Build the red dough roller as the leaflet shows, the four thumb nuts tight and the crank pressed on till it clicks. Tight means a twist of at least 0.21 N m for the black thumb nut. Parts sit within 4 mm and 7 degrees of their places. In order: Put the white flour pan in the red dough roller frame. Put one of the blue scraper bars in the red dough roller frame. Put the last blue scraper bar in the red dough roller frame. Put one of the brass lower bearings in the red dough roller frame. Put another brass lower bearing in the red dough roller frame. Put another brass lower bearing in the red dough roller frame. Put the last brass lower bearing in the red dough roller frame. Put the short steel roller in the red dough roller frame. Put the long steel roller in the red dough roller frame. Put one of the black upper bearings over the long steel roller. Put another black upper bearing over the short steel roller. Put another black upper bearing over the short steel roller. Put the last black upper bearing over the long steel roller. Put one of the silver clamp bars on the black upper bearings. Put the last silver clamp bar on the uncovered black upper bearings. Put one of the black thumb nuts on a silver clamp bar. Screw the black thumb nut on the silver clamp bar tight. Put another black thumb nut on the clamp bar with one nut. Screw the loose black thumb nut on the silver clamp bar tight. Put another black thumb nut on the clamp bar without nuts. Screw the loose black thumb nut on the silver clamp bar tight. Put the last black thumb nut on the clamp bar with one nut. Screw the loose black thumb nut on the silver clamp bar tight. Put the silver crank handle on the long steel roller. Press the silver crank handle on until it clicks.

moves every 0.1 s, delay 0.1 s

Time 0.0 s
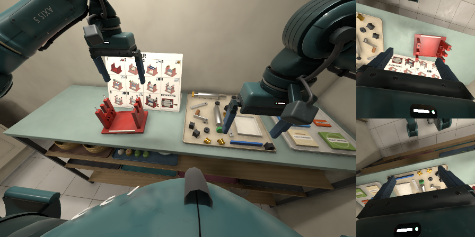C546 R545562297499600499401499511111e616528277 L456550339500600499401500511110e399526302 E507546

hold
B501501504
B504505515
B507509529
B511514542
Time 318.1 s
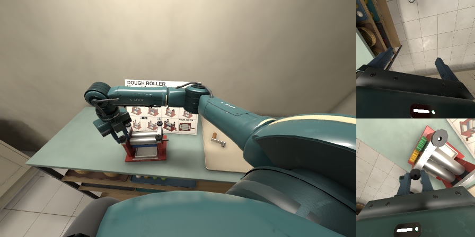C544 R443604325501600500575499566027e515556331 L378581225501600500452500412110e389540153 E469543

R499501506502556501500
R500500506502556500500
R500500506502557500500
R501500506502557500500
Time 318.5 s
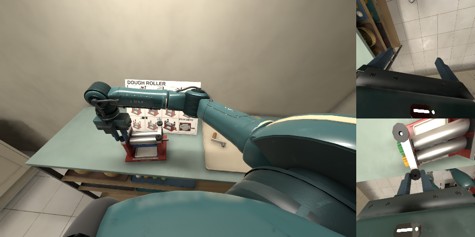C544 R442603324501600500599499489026e515560330 L378580225501600500452500412110e389540153 E469543

R501501506501556500500
R502501506501552499500
R502501506501533499500
hold
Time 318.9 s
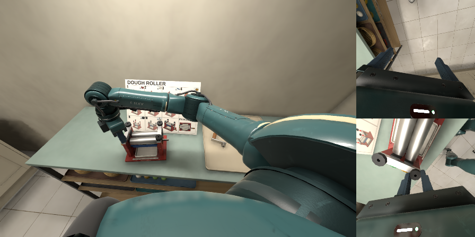C544 R441603323501600499559499420026e515563329 L378580225501600500452500412110e389540153 E469543

hold
hold
R502501505501500499515
R502501504501495499508
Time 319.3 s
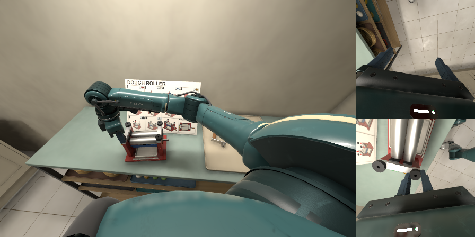C544 R440603323500600499551499414026e515563329 L378580225501600500452500412110e389540153 E469543

R501501504501476499500
R500500500501455500500
R500499499501446500500
R500500500500445500500
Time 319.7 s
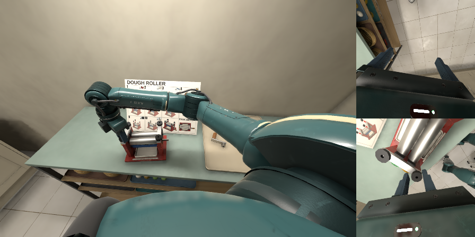C544 R442604324501600501584500445034e515561329 L378580225501600500452500412110e389540153 E469543

R500500501500445500500
R500500501500445500500
R501500499500444500500
R500500500500445500500
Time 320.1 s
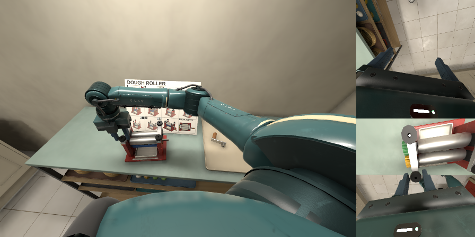C544 R443604325500600501597499525034e516558330 L378580225501600500452500412110e389540153 E469543

R500500500500445500500
R500499500500445500500
R500499500500444500500
R500500500501444500500
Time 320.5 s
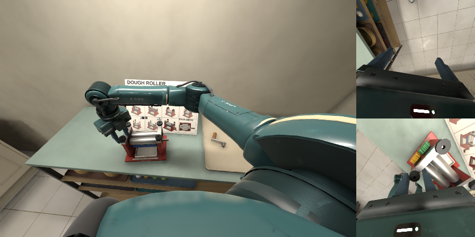C544 R443603327499600501546499589034e516555331 L378580225501600500452500412110e389540153 E469543

R500500500501445500500
R500500500500445500500
R499500500500445499500
R500500500500445499500
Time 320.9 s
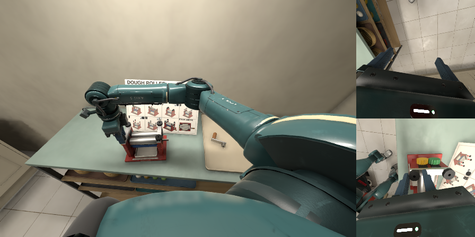C544 R442604328498600501464499593035e516552332 L378580225501600500452500412110e389540153 E469543

R500500500500444500500
R500500500500444500500e501501500
R500500500500445500500
R500500499500449500466
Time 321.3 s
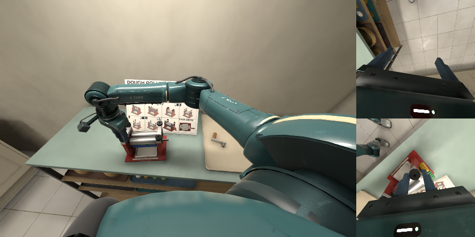C544 R440604328499600500411499545034e516551332 L378580225501600500452500412110e389540153 E469543

R500500500500469500500
R500500500500494500500
R500500500500523500500
R500500500500545500500
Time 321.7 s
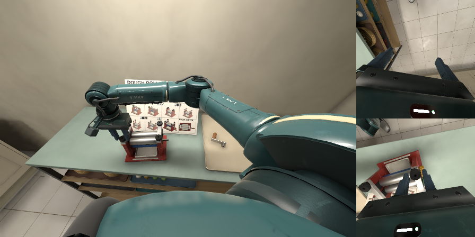C544 R439604327499600499400499501034e516550332 L378580225501600500452500412110e389540153 E469543

R500501500500554500500
R499501500500555501500
R498501500500555501500
R498501500500555501500
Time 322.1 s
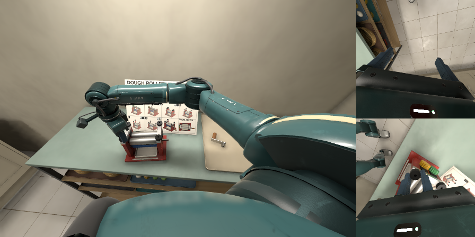C544 R441604328499600500427499569027e516552332 L378580225501600500452500412110e389540153 E469543

R497501501500555501500
R497501502500555501500
R497501503501556501500
R497501503501556501500
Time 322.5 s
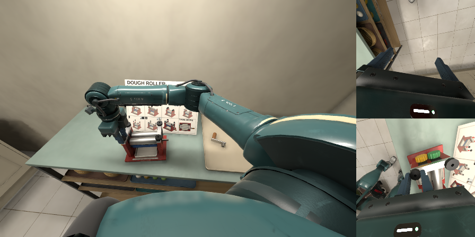C544 R443604327500600501512499599027e516554332 L378580225500600500452500412110e388540153 E469543

R497501504501556501500
R498501504501555501500
R498501505501556501500
R498501505501556500500
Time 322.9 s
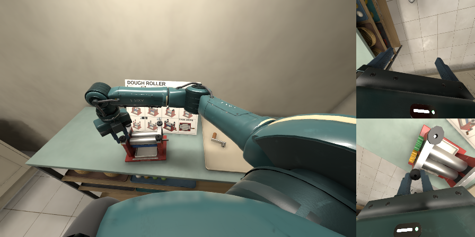C544 R443604325500600501575500566027e516556331 L378580225501600500452500412110e389540153 E469543

R498501505501556500500e498508497
R499501506501556500500e497511496
R499501506501556500500e499509497
R500501506501556500500
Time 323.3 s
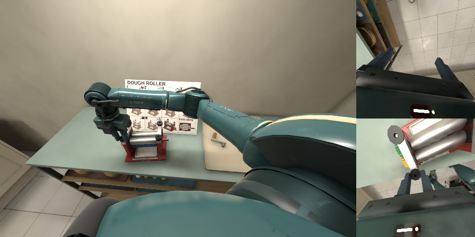C544 R442604323501600500597499477027e515560330 L378580225501600500452500412110e389540153 E469543

R500500505501556500500
R501500505501552499500
R501500505501532499500
R502500505501512500500
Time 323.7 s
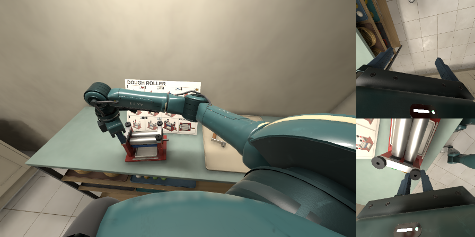C544 R440604323501600500555499416027e515563329 L378580225501600500452500412110e389540153 E469543

hold
hold
R500500501500500500500
hold
hold
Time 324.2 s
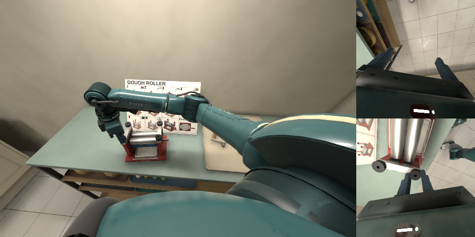C544 R440604323500600500551499414027e515563328 L378580225501600500452500412110e389540153 E469543

hold
R500500500500500500500
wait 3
R500500500500500500515
R501500501500499500508
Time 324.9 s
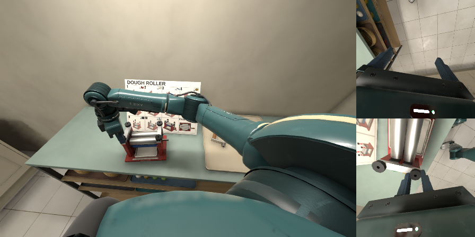C544 R440604323501600500550500414027e514563328 L378580225501600500452500412110e389540153 E469543

R501500503501494499500
R501500503501475499500
R500500501500455500500
R500500500500446500500
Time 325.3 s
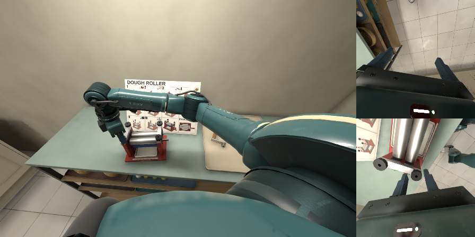C544 R441604324501600501557500418042e515562329 L378580225501600500452500412110e389540153 E469543

R500500500500445500500
R500500500500445500500
R500500500500445500500
R500501500500445499500
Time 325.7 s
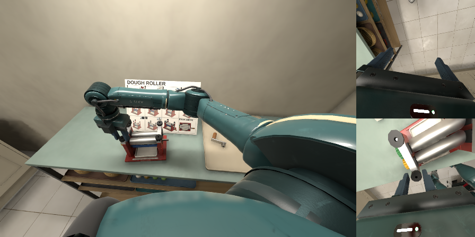C544 R442604325500600501600500495035e515558330 L378580225501600500452500412110e389540153 E469543

R500500501500445500500
R500500500500444500500
R500500500500444500500
R499500499500445500500
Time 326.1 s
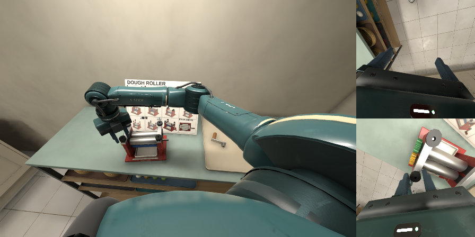C544 R443604326500600502571499571035e516555331 L378580225501600500452500412110e389540153 E469543

R500500500500445500500
R501500500500444500500
R500500500500445500500
R500500500500445500500
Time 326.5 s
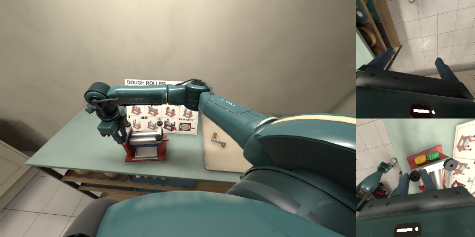C544 R442604327499600501505499600035e516553332 L378580225501600500452500412110e389540153 E469543

R500500500500445500500
R500500500500445500500
R500500500500444500500
R500499500500445500500
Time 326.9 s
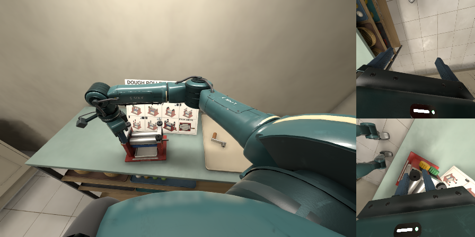C544 R441604328498600500422499563035e516551332 L378580225501600500452500412110e389540153 E469543

R500499500500445499500
R500500500501444500500
R500500500500449500466
R500500500500469500500
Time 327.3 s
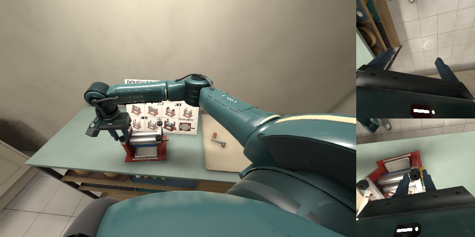C544 R439604327499600499401499484035e516549332 L378580225501600500452500412110e389540153 E469543

R500500500500494500500
R500501499500523500500
R500501499500545500500e500506499
R500501499500554500500
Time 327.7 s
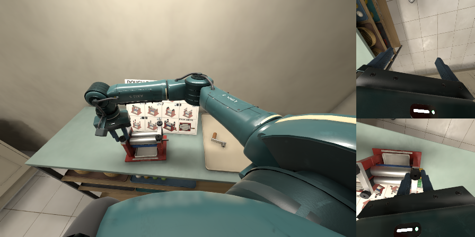C544 R439604327499600499404499472027e516548332 L378580225501600500452500412110e389540153 E469543

R499501499500555500500
R499501499499555500500
R498501499500555501500
R498501500500556501500
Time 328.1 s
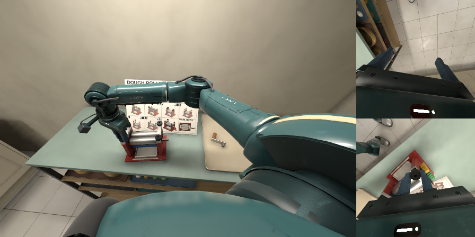C544 R441604328499600500414499551027e516550332 L378580225501600500452500412110e389540153 E469543

R497501500500556501500
R497501500500556501500
R496501501500556501500
R497501501500555501500e499509498
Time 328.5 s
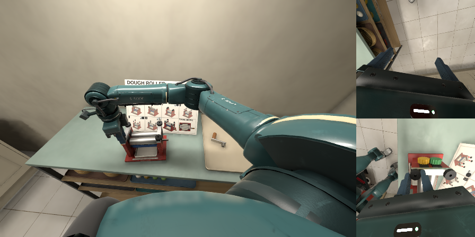C544 R442604327499600501481499598027e516552332 L378580225500600500452500412110e388540153 E469543

R497501502501556501500
R497501502501556501500
R497501502501556501500
R497501503501556501500
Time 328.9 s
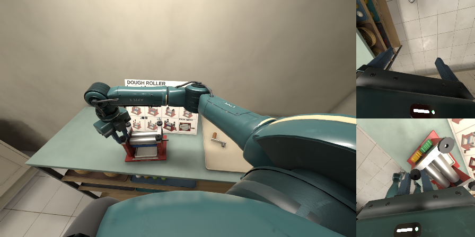C544 R443604326500600501552499586027e515555331 L378580225501600500452500412110e389540153 E469543

R497501503501556501500
R498501503501556501500
R498501503501556501500
R499501503501556501500
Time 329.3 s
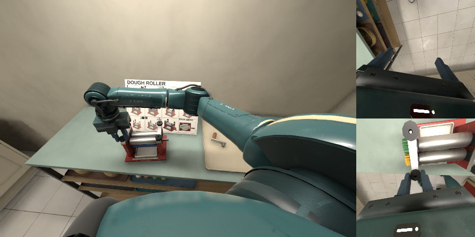C544 R443604324501600501600499509027e515558330 L378580225501600500452500412110e389540153 E469543

R499501503501556500500
R499501503501556500500
R499501503501551500500e499512495
R500501503501532500500
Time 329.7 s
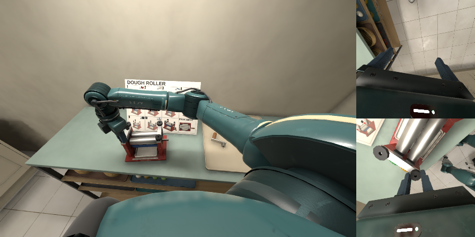C544 R441604323501600500580499440026e515561329 L378580225501600500452500412110e389540153 E469543

R500501503501512500500
hold
hold
R500500500500500500500
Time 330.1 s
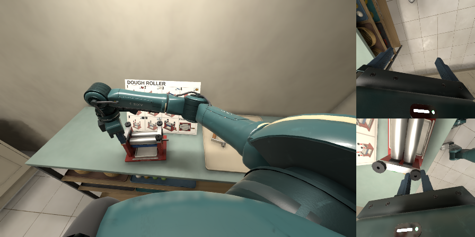C544 R440604323501600500551499414026e514563328 L378580225501600500452500412110e389540153 E469543

hold
hold
hold
R500501501500499500515
R501501502501495500508
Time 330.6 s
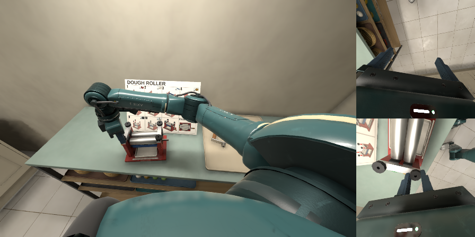C544 R440604323501600500551499414026e514563328 L378580225501600500452500412110e389540153 E469543

R501501502501476500500
R500500501500455500500
R500500500500446500500
R500500500500445500500
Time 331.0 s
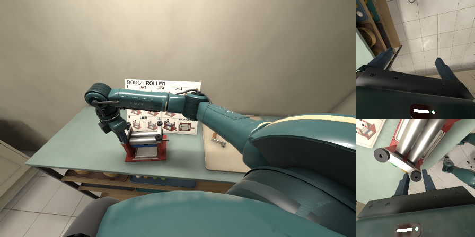C544 R442604324501600501584500446034e515562329 L378580225501600500452500412110e389540153 E469543

R500500500500445500500
R500499500500445500500
R500500500500445499500
R500500500500445500500
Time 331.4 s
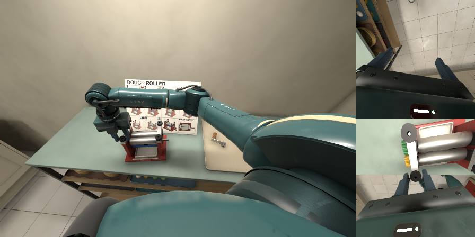C544 R443604325500600502597499526034e516558330 L378580225501600500452500412110e389540153 E469543

R499500499500444500500
R500500500500445500500
R499499500500445500500
R500500501500445500500
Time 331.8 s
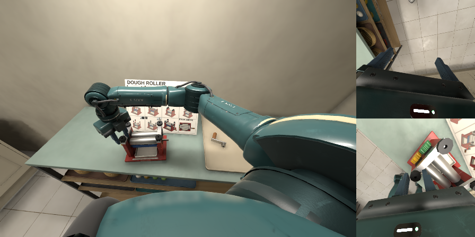C544 R443604326499600501546499589034e516555331 L378580225501600500452500412110e389540153 E469543

R500500500500444500500
R500500500500445500500
R500500500500445500500
R500499500500445500500
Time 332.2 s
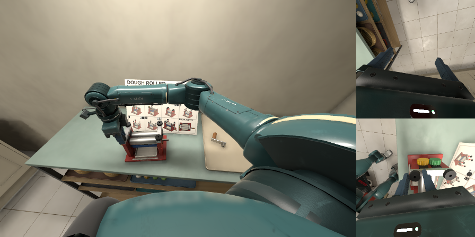C544 R442604328498600501464499593034e516552332 L378580225501600500452500412110e389540153 E469543

R500499500500445500500
R500500500500444500500
R500500500500444500500
R501500500500445499500
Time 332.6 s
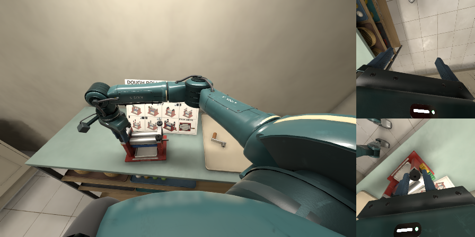C544 R440604328498600500411499545034e516550332 L378580225501600500452500412110e389540153 E469543

R501500500501445499500
R500500500500449500466
R500500501500469500500
R500500501500494500500
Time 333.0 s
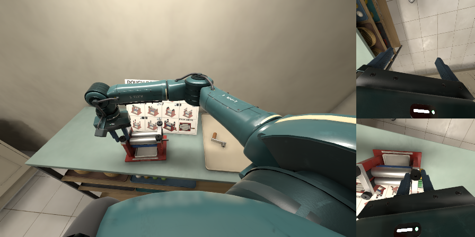C544 R439604326499600499408499461028e516548332 L378580225501600500452500412110e389540153 E469543

R500500501500523500500
R500500501500545500500e500507499
R500500501500554500500
R500500501500556500500
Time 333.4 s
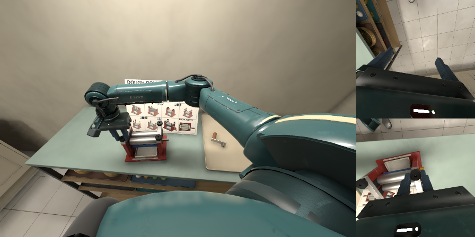C544 R439604327499600499400499491027e516549332 L378580225501600500452500412110e389540153 E469543

R500501501500556500500
R500501501500556501500
R499500501500556501500
R499500501500556500500
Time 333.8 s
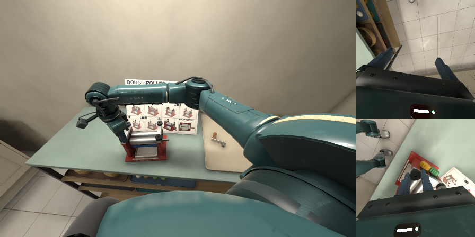C544 R441604328499600500434499575027e516551332 L378580225501600500452500412110e389540153 E469543

R499500501500556500500
R498501501500556500500
R498501501501555500500
R498501502501556501500
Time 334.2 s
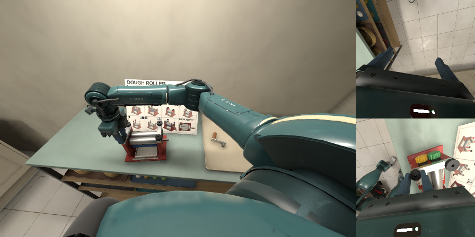C544 R443604327500600501512499599027e516553332 L378580225501600500452500412110e389540153 E469543

R498501502501556501500
R498501502501556501500
R498501502501555501500
R498501503501556500500e500509497
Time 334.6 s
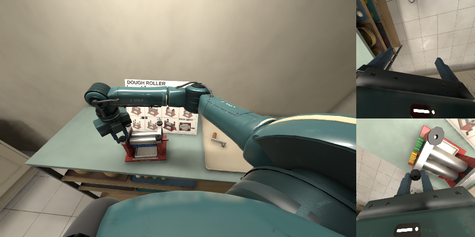C544 R443604325500600501582499557027e516555331 L378580225501600500452500412110e389540153 E469543

R499501503501555500500
R499500503501556501500
R499501503501556501500
R499501503500555500500
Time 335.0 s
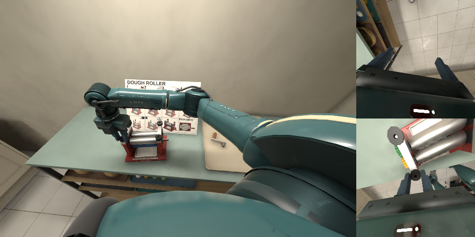C544 R442604324501600501599499488027e515559330 L378580225501600500452500412110e389540153 E469543

R500501503500555500500
R500501502501552500500
R500501502501533500500
hold
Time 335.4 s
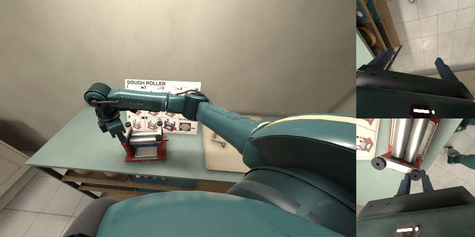C544 R441604323501600500554499416027e515562329 L378580225501600500452500412110e389540153 E469543

hold
hold
R500500500500500500500
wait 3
R500500501500499500514
R500500502501494500507
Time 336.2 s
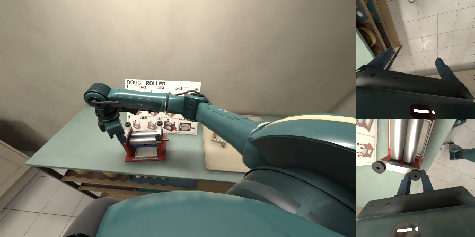C544 R440604323501600500550499414027e515562329 L378580225501600500452500412110e389540153 E469543

R500500502501475500500
R500500502500456500500
R500500502500447500500
R500500500500444500500
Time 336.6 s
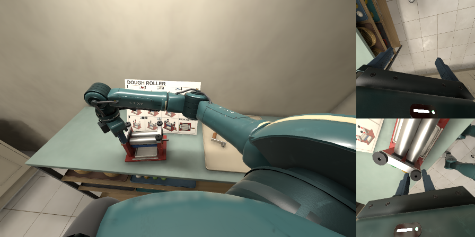C544 R441604324501600501577499437034e515561329 L378580225501600500452500412110e389540153 E469543

R500500499500444500500
R501500499500445500500
R500500501500445500500
R500500500500444500500
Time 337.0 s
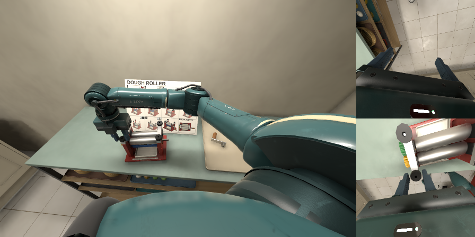C544 R443604325501600501599499515034e515557331 L378580225501600500452500412110e389540153 E469543

R500500500500445500500
R500499500500445500500
R501500500500445500500
R501500500500445500500
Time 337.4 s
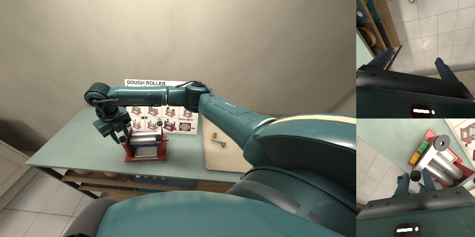C544 R443604326500600502554499584034e516554331 L378580225501600500452500412110e389540153 E469543

R500500500500445500500
R500500499500445500500
R500500500500445500500
R500500500500444500500
